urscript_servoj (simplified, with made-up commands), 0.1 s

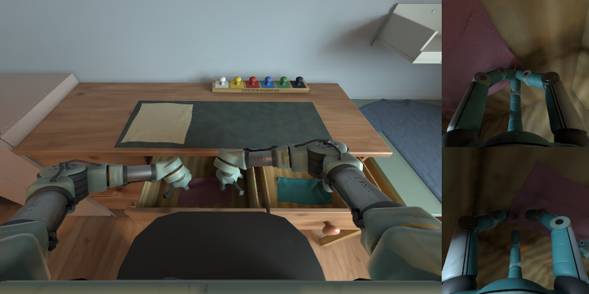R joints 64 15 -101 91 -157 89 151, 480 -32 694, 23 -4 -97, 1 100 -4, 38, tips 0 -27 147, 24 14 147, -23 14 146. L joints 55 34 -96 94 -165 76 146, 496 177 651, 32 3 -95, -1 100 3, 0, tips 0 9 144, 7 -4 143, -7 -4 143. Torso joints 360. Base. Head 0 50. Camera 103 1 1389, 63 0 -77, 0 -100 0
right: servoj([1.1086, 0.2549, -1.7706, 1.5814, -2.7484, 1.5494, 2.6374])
right: rq_move(187)
right: set_thumb([0.000, -0.027, 0.147])
right: set_index([0.024, 0.014, 0.147])
right: set_middle([-0.023, 0.014, 0.146])
left: servoj([0.9570, 0.5858, -1.6795, 1.6352, -2.8716, 1.3199, 2.5425])
left: rq_move(255)
left: set_thumb([0.000, 0.009, 0.144])
left: set_index([0.007, -0.004, 0.143])
left: set_middle([-0.007, -0.004, 0.143])
set_torso([0.360])
set_base([0.000, 0.000, 0.0000])
set_head([0.0002, 0.8800])

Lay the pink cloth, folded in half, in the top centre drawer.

right: servoj([1.1106, 0.2533, -1.7694, 1.5846, -2.7418, 1.5553, 2.6347])
right: rq_move(185)
right: set_thumb([0.000, -0.027, 0.146])
right: set_middle([-0.024, 0.014, 0.147])
left: rq_move(244)
left: set_thumb([0.000, -0.006, 0.135])
left: set_index([-0.012, 0.007, 0.129])
left: set_middle([0.012, 0.007, 0.130])
set_base([0.000, 0.000, -0.0001])
